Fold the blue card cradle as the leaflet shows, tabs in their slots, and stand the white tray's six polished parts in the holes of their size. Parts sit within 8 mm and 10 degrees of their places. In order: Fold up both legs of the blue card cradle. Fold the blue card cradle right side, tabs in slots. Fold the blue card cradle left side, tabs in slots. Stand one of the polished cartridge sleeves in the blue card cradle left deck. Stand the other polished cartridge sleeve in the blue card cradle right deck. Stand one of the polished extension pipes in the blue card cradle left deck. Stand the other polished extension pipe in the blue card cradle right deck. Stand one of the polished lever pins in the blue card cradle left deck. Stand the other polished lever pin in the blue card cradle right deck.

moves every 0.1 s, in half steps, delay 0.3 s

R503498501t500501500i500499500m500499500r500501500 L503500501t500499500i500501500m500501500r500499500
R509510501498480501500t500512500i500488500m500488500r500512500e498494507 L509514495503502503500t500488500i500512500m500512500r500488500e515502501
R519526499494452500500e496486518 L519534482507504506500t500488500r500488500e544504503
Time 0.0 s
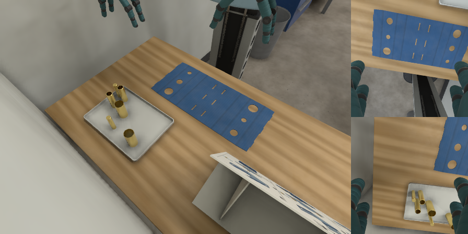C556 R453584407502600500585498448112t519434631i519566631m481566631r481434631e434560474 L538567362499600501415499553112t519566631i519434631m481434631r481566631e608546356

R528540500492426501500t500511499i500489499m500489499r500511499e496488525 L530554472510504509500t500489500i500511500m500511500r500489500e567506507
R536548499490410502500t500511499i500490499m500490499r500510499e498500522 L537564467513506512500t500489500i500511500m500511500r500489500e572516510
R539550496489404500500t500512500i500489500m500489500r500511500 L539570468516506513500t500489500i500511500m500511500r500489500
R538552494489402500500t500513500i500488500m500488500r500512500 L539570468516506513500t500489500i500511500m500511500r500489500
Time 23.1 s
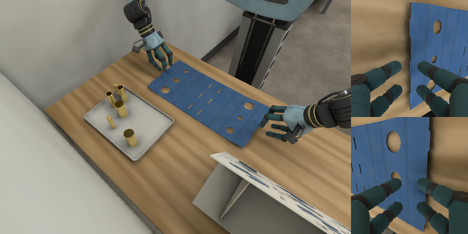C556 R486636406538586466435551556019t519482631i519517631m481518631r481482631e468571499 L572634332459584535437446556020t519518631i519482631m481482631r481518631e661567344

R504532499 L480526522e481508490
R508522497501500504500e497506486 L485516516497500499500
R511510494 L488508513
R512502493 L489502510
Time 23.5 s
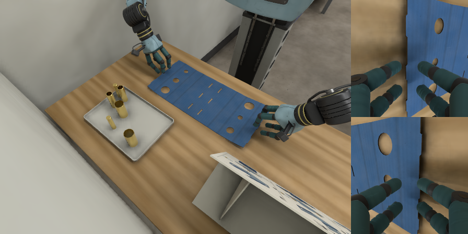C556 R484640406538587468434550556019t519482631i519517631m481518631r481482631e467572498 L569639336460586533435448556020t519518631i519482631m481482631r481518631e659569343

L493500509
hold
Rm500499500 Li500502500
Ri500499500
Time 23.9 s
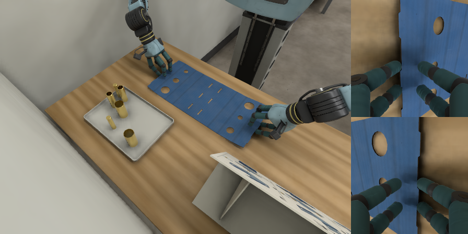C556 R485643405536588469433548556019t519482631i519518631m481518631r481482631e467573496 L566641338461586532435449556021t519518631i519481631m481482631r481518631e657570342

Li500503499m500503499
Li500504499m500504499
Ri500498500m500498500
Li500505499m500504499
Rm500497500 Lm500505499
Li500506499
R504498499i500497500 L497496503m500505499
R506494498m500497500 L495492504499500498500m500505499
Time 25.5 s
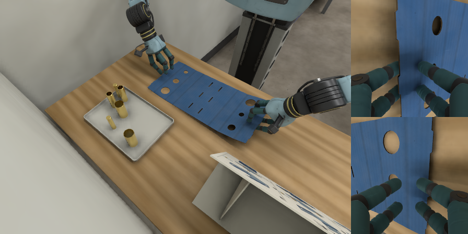C556 R487638404536588468433548556018t519482631i519517631m481516631r481482631e467572496 L565636339464589529433454558017t519518631i519485630m481485630r481518631e656569342

R511480494 L492482507
hold
R499502503 L504502499500500500500
R493516509 L511516494502500506500
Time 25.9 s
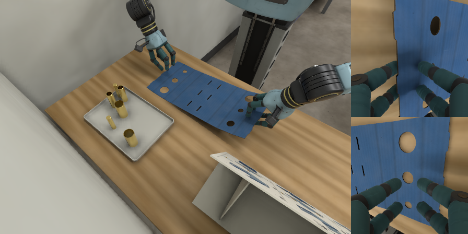C556 R489632402536588468433548557019t519482631i519518631m481518631r481482631e466571496 L562631341468591526431459559020t519518631i519482631m481482631r481518631e654568340

R488528513 L515528490505500507500
R487534516 L517534489507500508500
R488536513 L515534488507500508500
R489536510 L515534490507500508500
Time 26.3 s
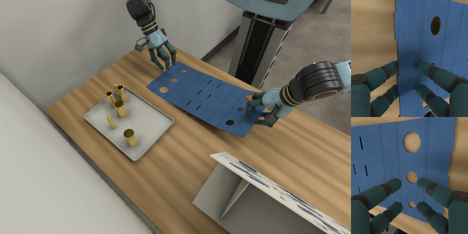C556 R489632402536588468433548556019t519482631i519518631m481518631r481482631e466571495 L562631341469591526431459560020t519518631i519482631m481482631r481518631e654568340

R492528507 L512526491505500507500
R494516507 L509514497
R496506506 L508504497
R495500508 L508500497
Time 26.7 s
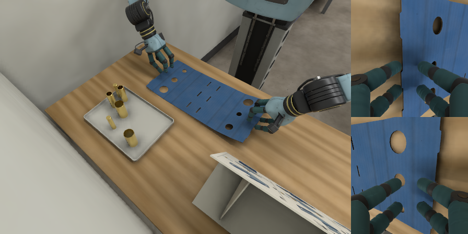C556 R486638404537588468433548556019t519482631i519518631m481518631r481482631e467572496 L565637339464589530433453558020t519518631i519482631m481482631r481518631e656569342

R491500510497500497500 L511500494503500503500
R486502514495500493500 L517500489508500510500
R485506516491500488500 L519502487514500516500
R487508516488500485500 L517506487515500518500
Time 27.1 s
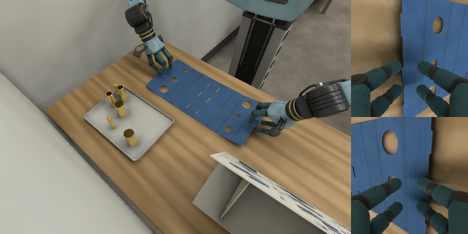C556 R485640405537588468433548556019t519482631i519518631m481518631r481482631e467572497 L566639338463588531434452557020t519518631i519482631m481482631r481518631e657569342

R492508512489500487500 L512506491512500515500
R494504507491500493500
hold
L501500502501500502500
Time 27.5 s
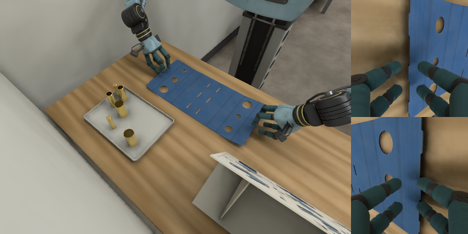C556 R483641407543583464437556554019t519482631i519518631m481518631r481482631e468572500 L569639336456581537438442553020t519518631i519482631m481482631r481518631e660569344

hold
hold
R501504497503500503500 L496504506501500502500
R502506493504500505500 L487508511503498503500
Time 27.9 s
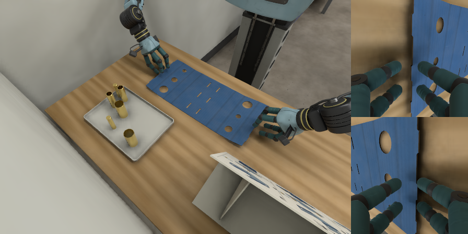C556 R482641408544581462438559552019t519482631i519518631m481518631r481482631e468571500 L569640335453580539440440552020t519518631i519482631m481482631r481518631e660569344

R504508492507500506500 L481510518
R506506493 L477508519
R508504497503500503500 L480504520501500502500
L484500519501500504500
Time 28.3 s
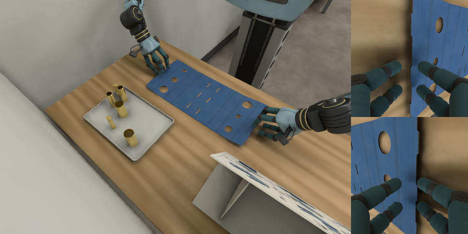C556 R482642407543582463437557553019t519482631i519518631m481518631r481482631e468572499 L568640336453579539440439552020t519518631i519482631m481482631r481518631e659569344

L485500516505500507500m500499500
L486498514507500508500
R500498500 L489494510510500511500
L492488507512500515500m500499500
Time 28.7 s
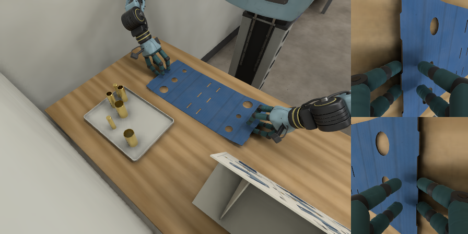C556 R483643406542584465436555554019t519482631i519518631m481518631r481482631e468573498 L565641339451578540441437551020t519518631i519482631m481483631r481518631e658571343

L495484504513500517500
L497482503512500515500
L499488503508500510500
hold
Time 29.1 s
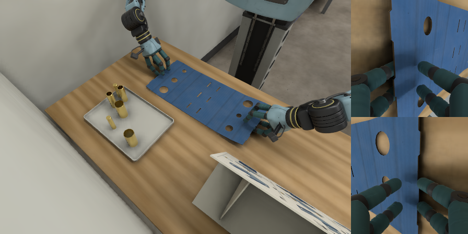C556 R483643406542584465436555554019t519482631i519518631m481518631r481482631e468573498 L562641341447573544445431547020t519518631i519482631m481482631r481518631e657572343

hold
L501498502
hold
hold
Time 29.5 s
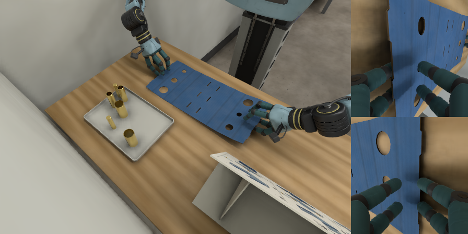C556 R483642406542584465436555554019t519482631i519518631m481518631r481482631e468573498 L562638341442566547450425544020t519518631i519482631m481482631r481518631e658572344

R498498505 L506500498493500494500t500496500i500505500m500505500r500495500
R493498509497500499500 L509500497488500485500
R492498512497500497500 L511500494482500479500t500496500i500505500m500505500r500495500
R493500509496500495500 L511500494482500479500t500496500i500505500m500505500r500495500
L507500495486500486500t500496500i500505500m500505500r500495500
R499500503 L503500497493500492500t500496500i500505500m500505500r500495500
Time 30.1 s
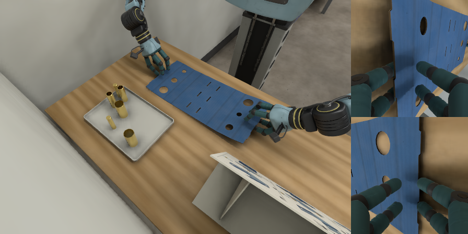C556 R482642407542584464436555554019t519482631i519518631m481518631r481482631e468572499 L562638341444569546447428545014t519515631i519485631m481485631r481515631e658572344

R501500502 Lt500496501i500500499m500503500r500499500
Lt500498500i500499499m500500499r500500499
Lt500496498i500508497m500508497r500491496
Lt500492495i500517493m500516492r500484492
